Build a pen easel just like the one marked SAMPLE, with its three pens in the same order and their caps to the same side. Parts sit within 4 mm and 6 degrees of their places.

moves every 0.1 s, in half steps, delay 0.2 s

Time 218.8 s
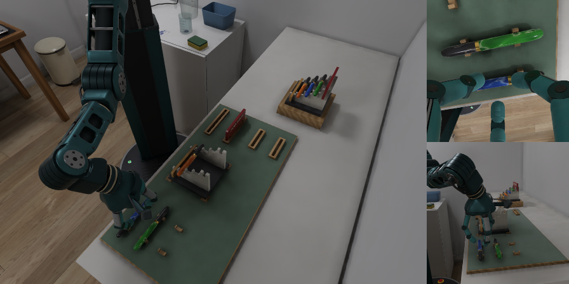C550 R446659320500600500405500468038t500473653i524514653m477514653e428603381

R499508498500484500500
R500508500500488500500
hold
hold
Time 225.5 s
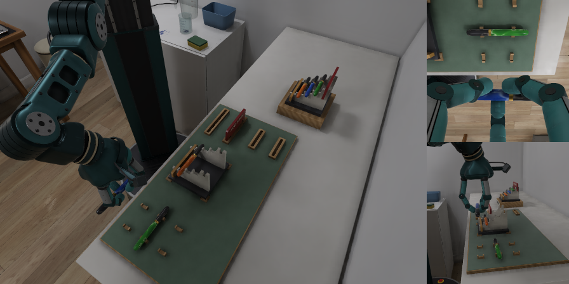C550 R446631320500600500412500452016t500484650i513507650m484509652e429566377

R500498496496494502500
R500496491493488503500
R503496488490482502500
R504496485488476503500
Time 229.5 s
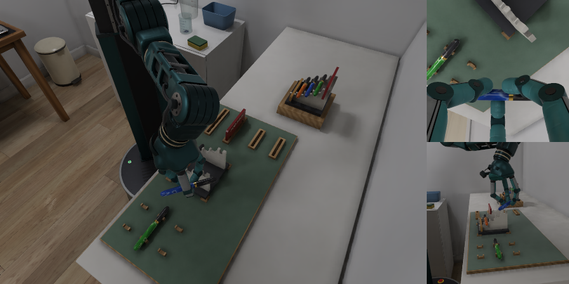C550 R483634327516598490595482476016t500484650i513507650m484509652e460568386

R501510539505464511500
R501508539503464512500
R499508545504464514500
R497506550506464513500
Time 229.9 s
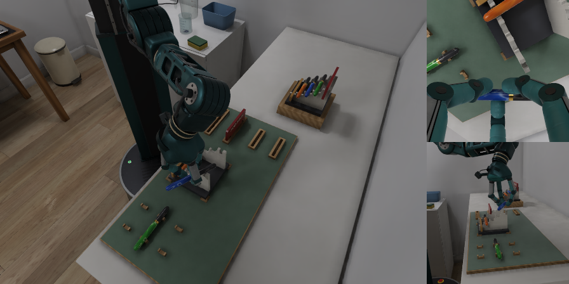C550 R483636335511599496599490502016t500484650i513507650m484509652e461576393

R494508554507466514500
R497510554507466514500
R501512555506468513500
R505516553505472511500
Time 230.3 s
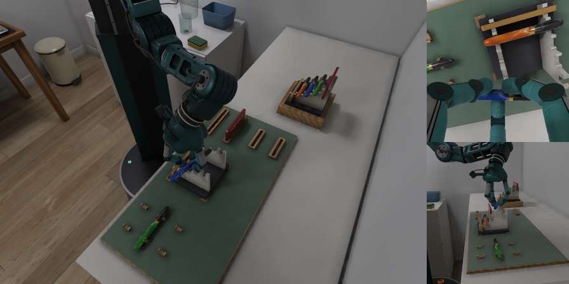C550 R482637345501600501596499527016t500484650i513507650m484509652e460583402

R511528546504480509500
R513540533503486507500
R510544522504492505500
R507540514503494501500
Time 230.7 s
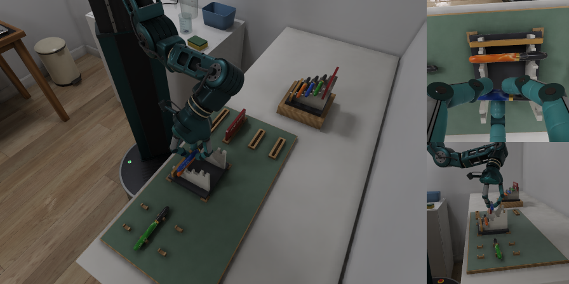C550 R483642356493600504590505544016t500484650i513507650m484509652e460589411

R504530509
R503520507500498500500
R502510504
hold
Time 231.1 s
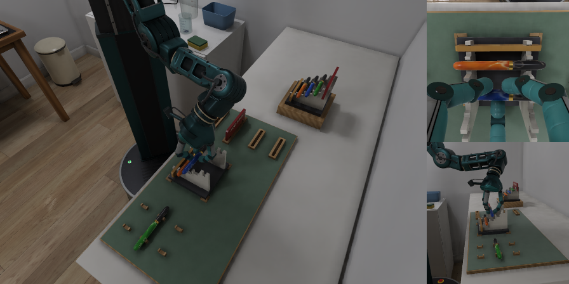C550 R485650359491599506588505548016t500484650i513507650m484509652e461590413

hold
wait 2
R500502500
hold
R498506501
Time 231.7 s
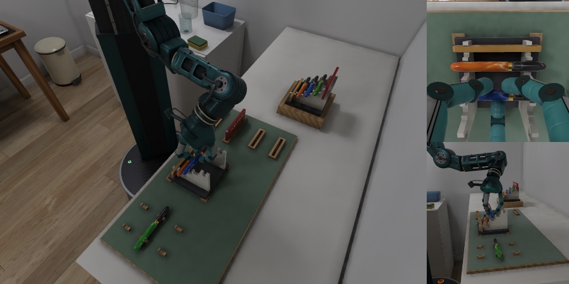C550 R485650359491599506588505548016t500484650i513507650m484509652e461590413

R498508501
R498510501
R500510500
R500510500
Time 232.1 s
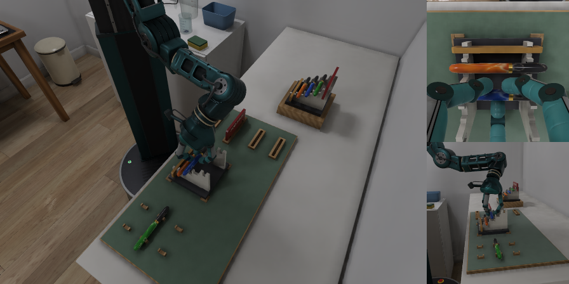C550 R485652359491599506588505548016t500484650i513507650m484509652e461590413

R500508500
R500506500
hold
R500502500
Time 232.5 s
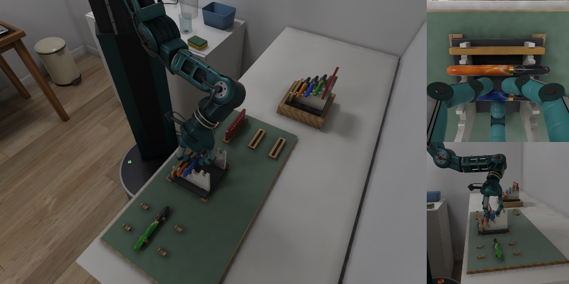C550 R485654359491599506588505548016t500484650i513507650m484509652e461590413

hold
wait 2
Rt500502499i495497498m509495496
Rt500498500i501500500m503498498
Rt500493502i507504502m497502500
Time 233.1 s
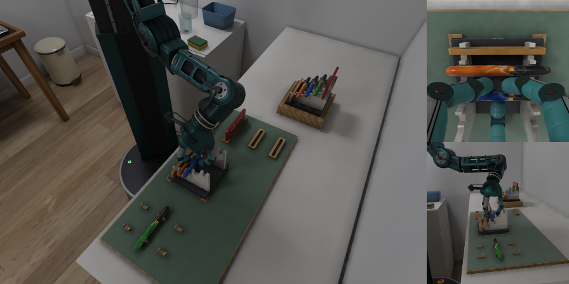C550 R485654359491599506588505548016t500484650i513507650m484509652e461590413

Rt500491502i509505502m495503500
Rt500492502i509505502m494503501
Rt500497501i504503501m496502501
hold
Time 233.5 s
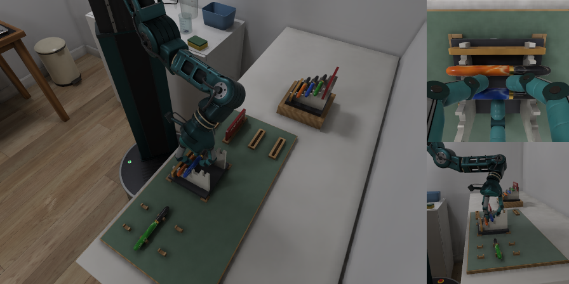C550 R485654359491599506588505548029t500477652i519511652m481511652e461590413

hold
R500494500
R499488498t500499500
R501484497
R502480499i501500500
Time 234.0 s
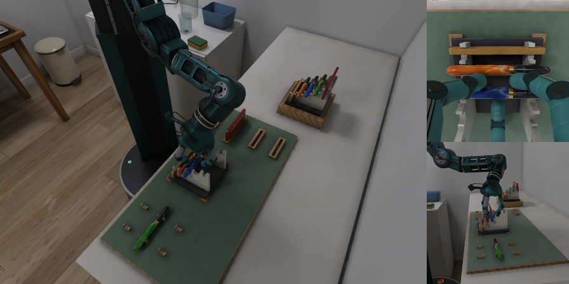C550 R485653359491599506588505548034t500475653i522513653m478513653e461590413

R502478499
R502480499
R502484499
R502488499
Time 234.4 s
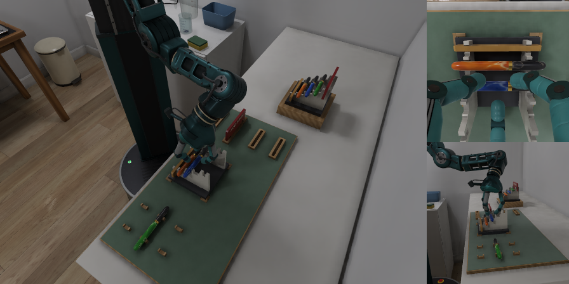C550 R485649359491599505588505548035t500474653i523513653m478513653e461590413

R500494500
hold
hold
R495490498
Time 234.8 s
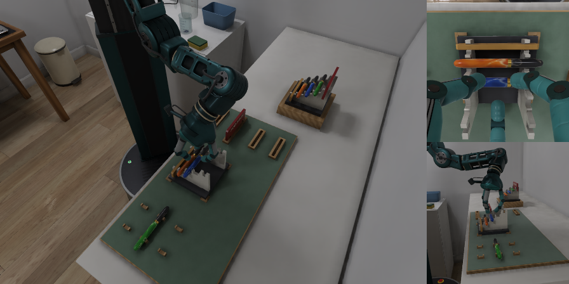C550 R485647359491599505588505548035t500474653i523513653m478513653e461590413

R491478495499498498500
R484466490497498495500
R478462482497500493500
R470468465497500495500
R464476453497500495500t500499500m499501500
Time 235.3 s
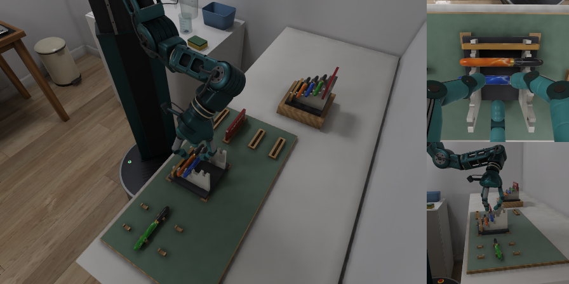C550 R484643358493600505587504549035t500474653i523513653m478513653e460591413

R463484445
R462488443496500497500
R464490442
R464492442496500497500
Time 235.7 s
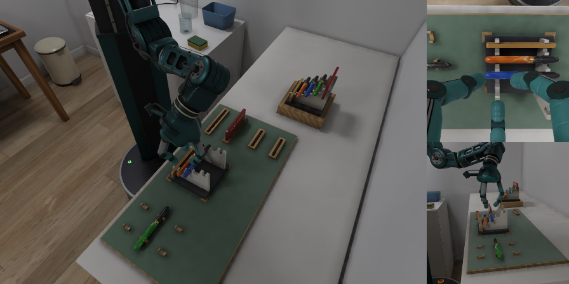C550 R477638349497600503588501548036t500473653i523513653m477513653e456590409

R464494442
R462494443
R464494442499500498500
R467496443i501500500
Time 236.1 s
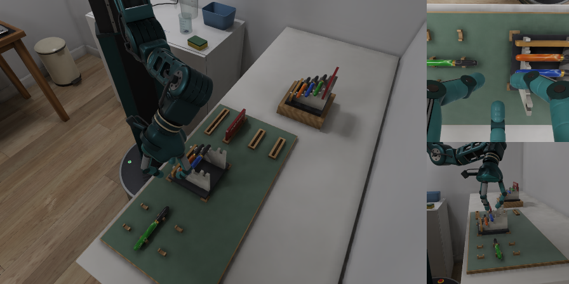C550 R469636337499600501588501548037t500473653i523513653m477513653e454586402

R468498442497500499500
R468500442
R470500450
R474498459
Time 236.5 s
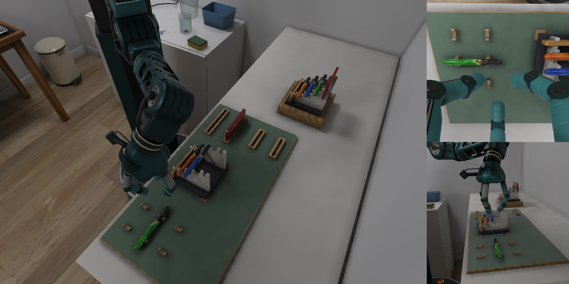C550 R462636324499600501587500548037t500473653i523513653m477513653e452580393

R481498469
R489498476
R494500487
R498500496
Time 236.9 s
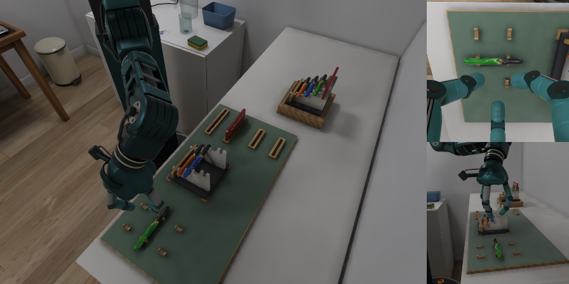C550 R457635315500600501587500548037t500473653i523513653m477513653e450572385

hold
hold
hold
R500508500e500506500
R500522500e500522500
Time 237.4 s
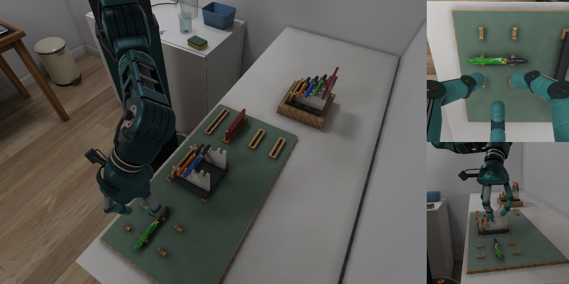C550 R456635314500600500588500548037t500473653i523513653m477513653e450571384

R500538500e500538500
R500550500e500544500
R500556500e501540497
R500548500e499540498
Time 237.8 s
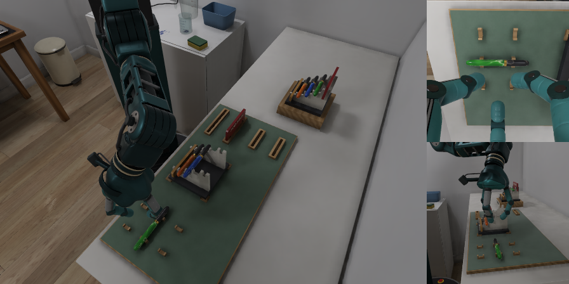C550 R456640314500600500588500548037t500473653i523513653m477513653e450575384

R500542500e500542500
R500540500e500544500
R500544500e500544500
R500542500e500544500
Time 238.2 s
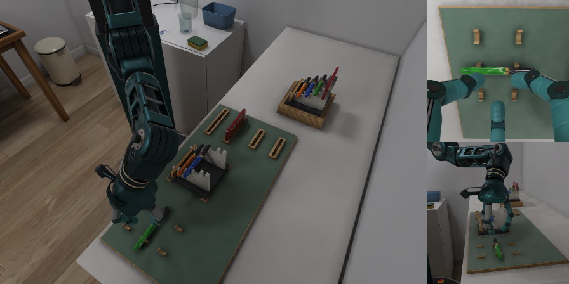C550 R456650314500600500588500548037t500473653i523513653m477513653e450583384

R500540500e500544500
R500532500e498544501
R500520500e498534501
hold
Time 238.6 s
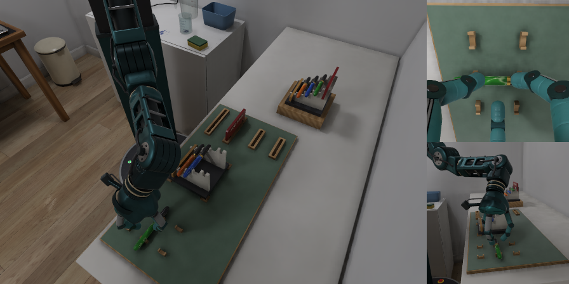C550 R456659314499600500587500548037t500473653i523513653m477513653e450592384

hold
hold
hold
hold
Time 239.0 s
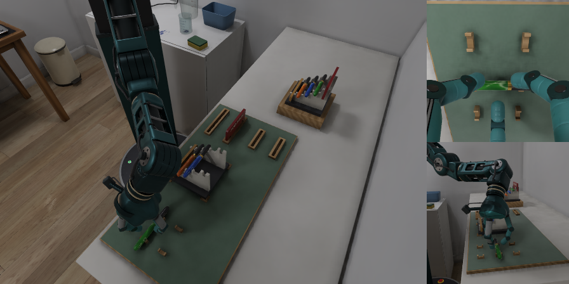C550 R456662314500600500588500548037t500473653i523513653m477513653e450597384

R500504500
R500510500
R498514501
R499516503
R499516503
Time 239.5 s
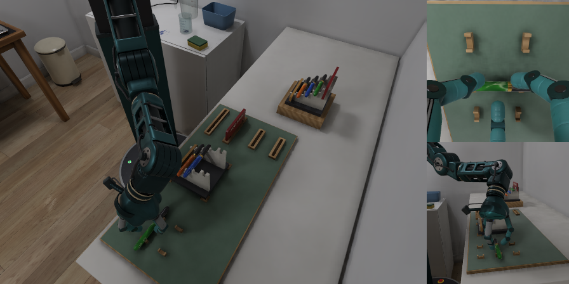C550 R456662314500600500587500548037t500473653i523513653m477513653e450597384

R498514501
R500512500
R500508500
hold
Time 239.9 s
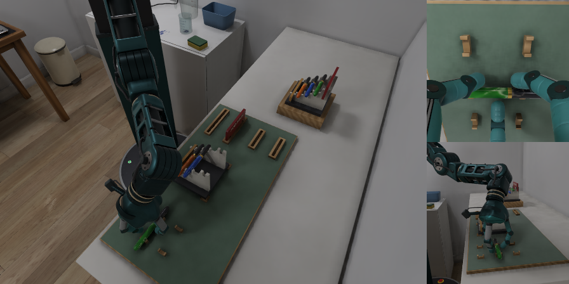C550 R456666314500600500587500548037t500473653i523513653m477513653e450596384

hold
R500502500t500502499i499499499m502499499
R502504499t500504500i497498500m503498500
Rt500505500i496498500m505497500
Rt500505500i496498500
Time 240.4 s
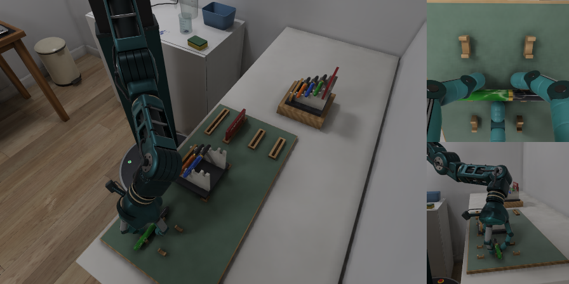C550 R456667314500600500588500548036t500474653i523513652m477513653e450596384

Rt500505500i496497500m505497500
Ri496498500
Rt500503499i496498498m505497498
Rt500505497i493496496m508495495
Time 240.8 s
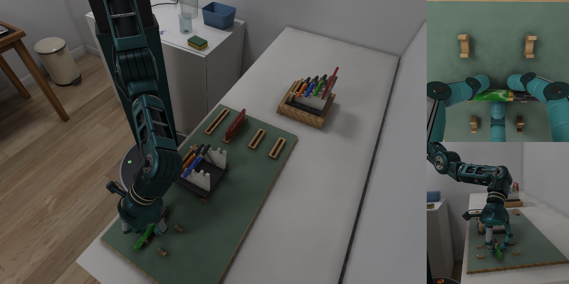C550 R456667314500600500587500548025t500480652i519511652m482510653e450595383

Rt500501500i499500500m502499499
Rt500501500i499499500m503498499
Rt500504499i495497499m508496497
Rt500505498i494497497
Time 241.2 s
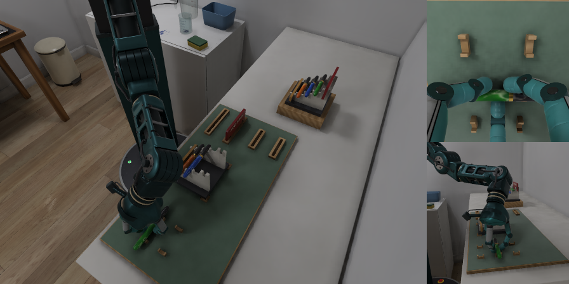C550 R456667314500600500587500548019t500483651i515509651m484509652e451595383

Ri496497498
R500492500t500502499i498499499m506496497e500492500
R500478500m506497498e500476500
R500460500t500501500i499500500m505497498e500462500
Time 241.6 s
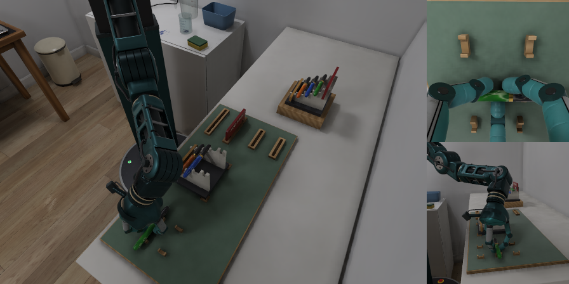C550 R456667314499600500588500548016t500485651i513508651m484509652e450595383

R500448500e499458503
R500442500t500501500e497460504
R499450503e499460503
R500456500m505497498e500456500
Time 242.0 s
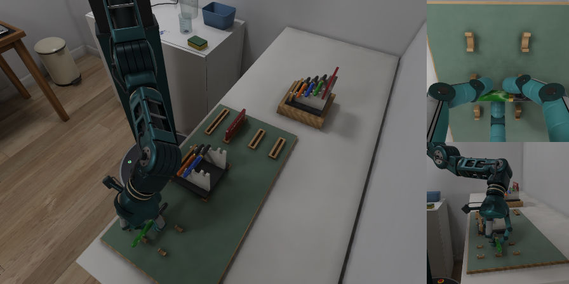C550 R456660314500600500588500548017t500484652i514508651m484509653e450589383

R500460500t500500499i500500499m504498498e499456498
R500460500i501500500e500458500
R501458502m503498499e500458500
R500458500t500501500i498499500m505497498e500456500
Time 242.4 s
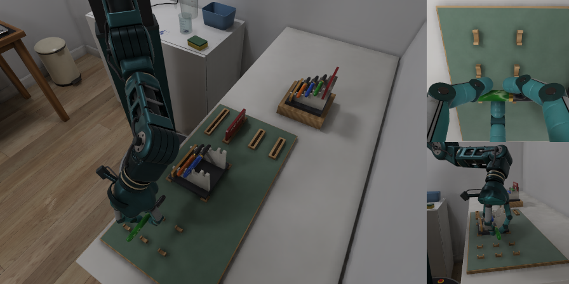C550 R456650314500600500588500548017t500484652i514508651m484509653e450580384

R500466500t500503499i496498498m508496496e501454497
R500482500e500464496
Ri497498499m507496497
R500500500i498499499
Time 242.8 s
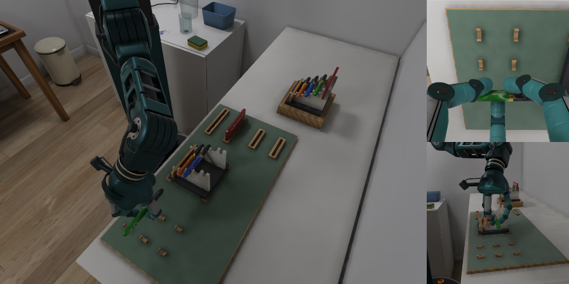C550 R456642314500600500588500548017t500484651i514508651m484509653e450571383

hold
Ri498499499m506497497
Rt500501500
R503498505m506497498
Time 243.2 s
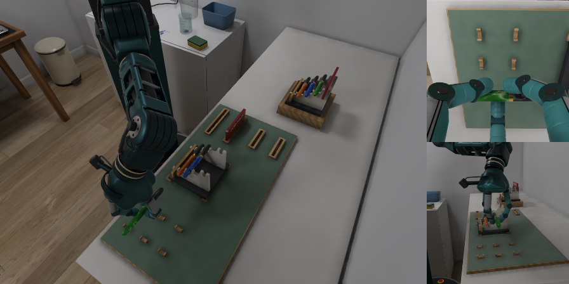C550 R456641314500600500587500548016t500484651i513508651m484509652e451569383

R509496514
R517496523501500502500i499499500
R523496529m505497498
R529494533504500503500
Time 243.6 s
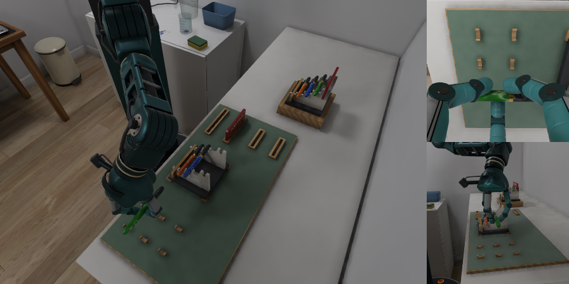C550 R457641315500600500588500548017t500484652i513508651m484509653e451571385

R533492537504500503500
R534492539502500504500t500501500i500500499m504498498
R533494542502500504500t500499500i501500500
R536494543504500503500m503498498
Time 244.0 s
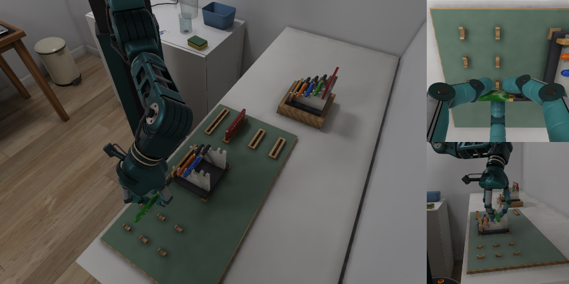C550 R462639322498600502588501548017t500484652i514508651m484509653e453576390

R536494545504500503500
R536494545t500502500i498499500m505497498
R536496545502500504500t500502499i498499499
R536500543t500503499i497498499m506496497
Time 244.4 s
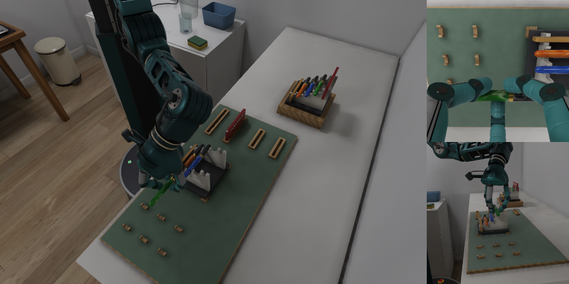C550 R470638331495600503588503548018t500483652i514508651m484509652e456580396

R535502541504500503500t500501499i499499499m505497497
R535502541504500503500m505497498
R537502542
R537504542503500501500
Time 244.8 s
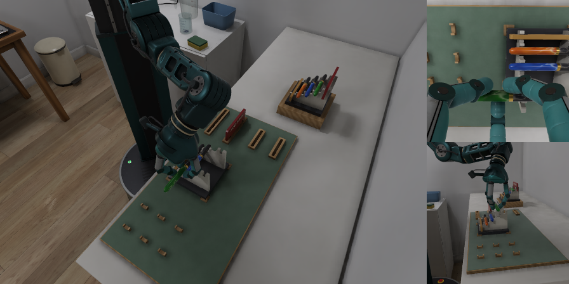C550 R477638340493600504587504548017t500484651i514508651m484509652e460583401

R537504540503500501500t500502499i498499499m506496497
R534510539502500504500
R529518539502500504500
R522524532i497498499m507496497
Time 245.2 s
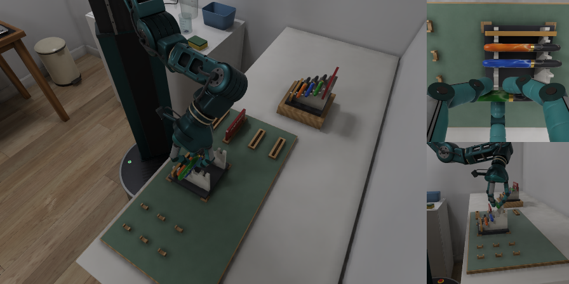C550 R485639348492600505587505549017t500484651i514508651m484509653e463584405

R515528522503500501500t500503499
R509528514
R505520506
R502512504t500502500i498499499m506496497
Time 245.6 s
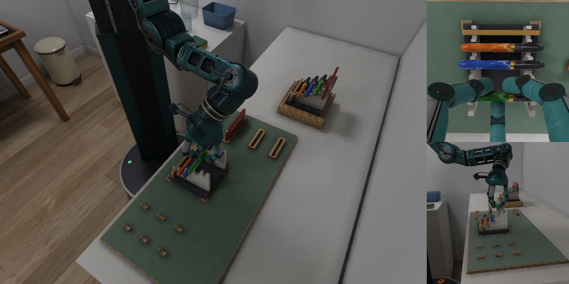C550 R489643355490599506587506549016t500484651i513508651m484509652e466585409

Rt500501500
Ri499499500m505497498
hold
hold
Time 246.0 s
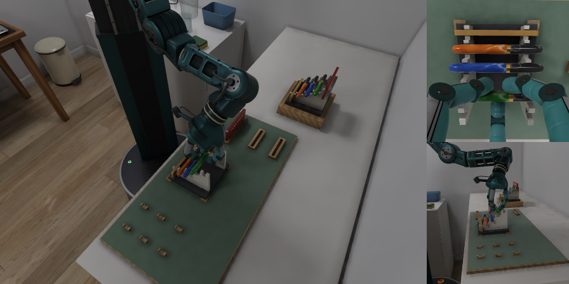C550 R490646356490599507587506549017t500484652i513508651m484509652e466585409

R500502500t500500499i500500499m504498499
R502504499t500499500i501500500
R501504497
R501506497498500501500t500501500i499499500m505497498
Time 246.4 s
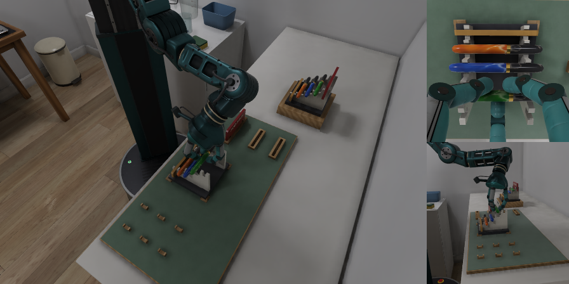C550 R490647356490599507587506549017t500484651i514508651m484509653e466585409

R500510500m505497497
R500512500
R500510500
R500510500
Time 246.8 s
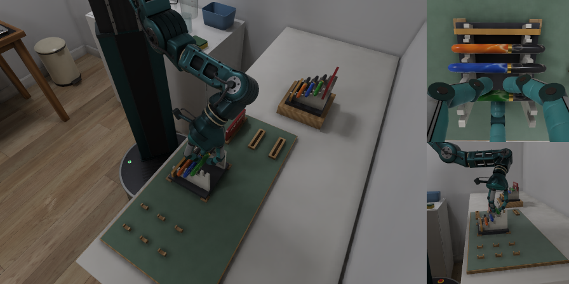C550 R490648356489599506587506549017t500484651i514508651m484509653e466584409

R500508500
hold
R500502500
hold
